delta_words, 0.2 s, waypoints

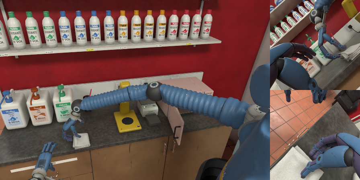R -372 911 945, 21 97 7, -92 22 -31, 40, tips 15 14 145, 23 69 142, 6 69 142, -11 70 138. L -442 895 766, -4 65 76, 4 76 -65, 116, tips 15 27 139, 23 -111 142, 6 -111 142, -10 -112 137. Camera 1821, 1 50 87, 100 -3 0

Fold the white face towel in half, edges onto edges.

R left 10 up 1 near 4 tipnear 1 tipleft 3 open 1t500499500i501501500m500500500r500500500 L right 0
